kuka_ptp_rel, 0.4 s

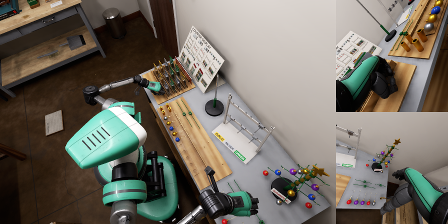R joints -2 128 36 95 114 -72 27, 506 -309 433, 0 0 -100, 100 0 0, 96, tips 15 -12 123, 21 106 124, 4 106 125, -13 107 122, -28 104 102. L joints 104 143 -117 113 128 -40 -79, 240 531 23, 24 0 -97, -92 33 -23, 6, tips 18 -32 106, 18 -62 107, 6 -44 74, -10 -40 66, -22 -39 59. Torso joints 223. Base. Camera 354 -392 1301, -5 51 -86, 98 -12 -13

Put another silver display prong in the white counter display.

L: GRIP(0.0)
L: SET_thumb({thumb_x -0.2, thumb_y -4.7, thumb_z 1.5})
L: SET_index({index_x 1.3, index_y 5.7, index_z 0.9})
